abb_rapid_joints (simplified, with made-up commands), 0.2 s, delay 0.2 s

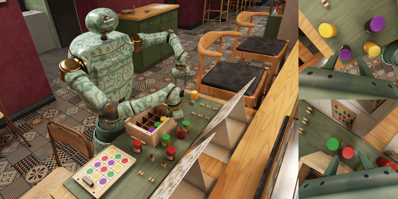R joints 73 7 -61 71 90 -110 -136, 587 -4 101, 14 15 -98, 71 -70 0, 58. L joints 77 80 -80 127 109 -98 -147, 377 352 109, 1 -1 -100, -70 -71 0, 58. Torso joints 270. Base. Camera 1014 -724 813, -55 63 -55, 78 62 -7
T_ROB_R: MoveAbsJ [73.5,6.5,-61.4,71.2,89.9,-110.2,-135.9], v10, fine, tool0;
T_ROB_R: g_MoveTo 57.8;
T_ROB_L: MoveAbsJ [77.4,80.2,-79.9,127.4,109.1,-98.1,-147.2], v10, fine, tool0;
T_ROB_L: g_MoveTo 57.9;
Set_torso [270.0];
Set_base [0.0,0.0,0.0];

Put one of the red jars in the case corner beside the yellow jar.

T_ROB_R: MoveAbsJ [73.5,6.6,-61.4,71.3,89.9,-110.3,-135.8], v10, fine, tool0;
T_ROB_L: MoveAbsJ [76.3,81.4,-80.2,126.4,108.2,-97.0,-149.7], v30, fine, tool0;
Set_base [-0.1,-0.2,0.0];
